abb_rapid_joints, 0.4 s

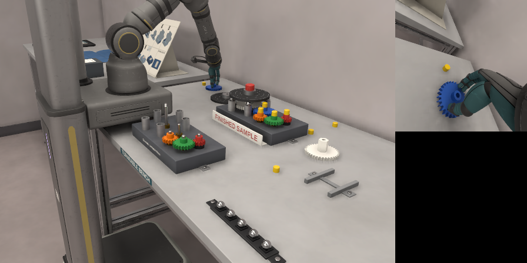R joints 6 46 25 101 37 4 -71, 529 185 24, 0 0 -100, 75 66 0, 39, tips 13 14 104, 17 65 105, 4 65 105. Torso joints 575. Base. Camera -338 -1098 457, 48 78 -40, 85 -52 0
MoveAbsJ [6.1,46.3,25.0,101.4,37.2,4.3,-71.3], vmax, fine, tool0;
g_MoveTo 39.1;
Set_thumb [13.0,13.6,104.2];
Set_index [17.3,65.3,104.8];
Set_middle [3.7,65.5,104.9];
Set_torso [574.9];
Set_base [0.0,0.0,0.0];

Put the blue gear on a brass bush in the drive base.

g_MoveTo 25.7;
Set_thumb [13.1,21.6,104.2];
Set_index [17.3,58.4,104.8];
Set_middle [3.7,58.6,104.9];
Set_base [0.1,0.0,0.0];
